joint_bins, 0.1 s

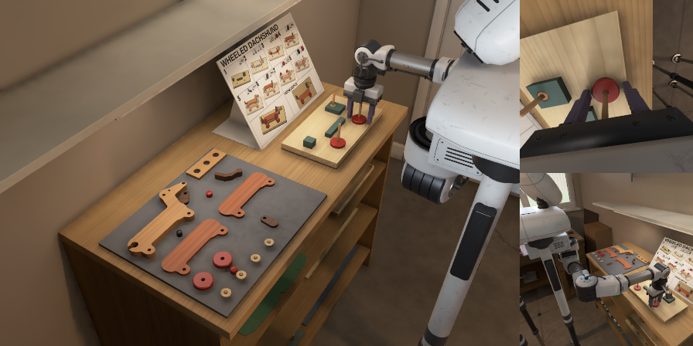R joints 99 96 -93 95 -85 86 -94, 573 -421 42, 0 0 -100, -100 1 0, 58. Torso joints 620. Base. Camera 88 900 956, 42 -64 -64, -84 -54 -1

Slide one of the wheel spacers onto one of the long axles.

128 129 129 128 129 129 128 134 128 128 128 128
